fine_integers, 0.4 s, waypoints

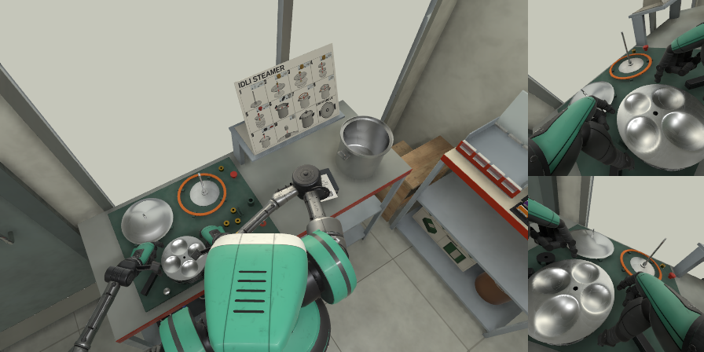R 377 42 73, 3 26 -97, 100 -8 1, 60, tips 15 -5 125, 15 97 125, 7 43 74, -10 40 66, -21 39 60. L 420 203 74, -10 -25 -96, -90 43 -2, 60, tips 15 5 125, 15 -97 125, 6 -44 74, -10 -40 66, -21 -39 60. Base. Camera -116 91 1252, 46 -28 -84, -52 -86 0
37682,4246,7274,-21740,-20017,-2987,6006,1516,-477,12454,1492,9721,12546,651,4337,7393,-1029,4005,6583,-2149,3893,5951,41984,20257,7362,15538,-24652,2318,6038,1526,480,12474,1549,-9745,12533,581,-4370,7375,-957,-4014,6588,-2098,-3907,5964,0,0,0

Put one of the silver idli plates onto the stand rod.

37864,5737,6888,-21744,-20008,-2996,6110,1494,-520,12481,1456,9769,12555,631,4353,7476,-920,4011,6623,-2127,3896,5988,41349,18925,6921,15521,-24712,2175,6101,1518,554,12499,1541,-9718,12563,581,-4367,7452,-1020,-4048,6597,-2065,-3920,6002,37,-3,-7
